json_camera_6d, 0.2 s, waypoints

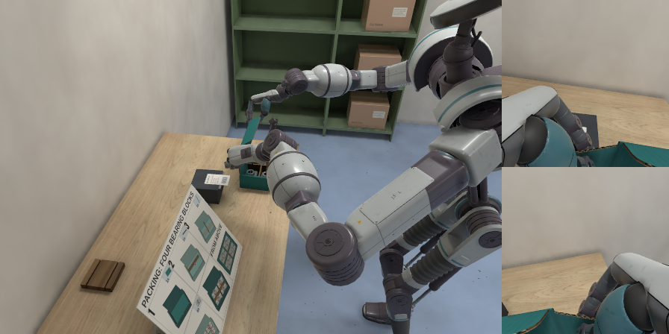R 10 -187 1644, -32 94 7, -85 -32 42, 0, tips 20 48 153, 30 64 154, 6 69 154. L -43 -21 1431, -9 25 96, 99 -11 12, 0, tips 20 -48 153, 29 -65 154, 6 -70 155. Base. Camera 1018, -1 -79 -61
{"right": {"position": [0.010, -0.187, 1.644], "rotation": [-0.421, -0.080, -0.903, -0.848, -0.319, 0.424], "gripper": 0.000, "thumb": [0.020, 0.048, 0.153], "index": [0.030, 0.064, 0.154], "middle": [0.006, 0.069, 0.154]}, "left": {"position": [-0.043, -0.021, 1.431], "rotation": [-0.140, -0.962, 0.236, 0.986, -0.115, 0.117], "gripper": 0.000, "thumb": [0.020, -0.048, 0.153], "index": [0.029, -0.065, 0.154], "middle": [0.006, -0.070, 0.155]}, "base": [0.000, 0.000, 0.000]}

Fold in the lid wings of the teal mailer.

{"right": {"position": [0.015, -0.184, 1.640], "rotation": [-0.529, -0.124, -0.840, -0.745, -0.405, 0.529], "gripper": 0.000, "thumb": [0.023, 0.064, 0.146], "index": [0.029, 0.054, 0.150], "middle": [0.006, 0.061, 0.151]}, "left": {"position": [-0.036, -0.022, 1.432], "rotation": [-0.266, -0.940, 0.215, 0.945, -0.210, 0.250], "gripper": 0.000, "thumb": [0.023, -0.065, 0.147], "index": [0.029, -0.055, 0.150], "middle": [0.006, -0.062, 0.151]}, "base": [0.000, 0.000, 0.000]}
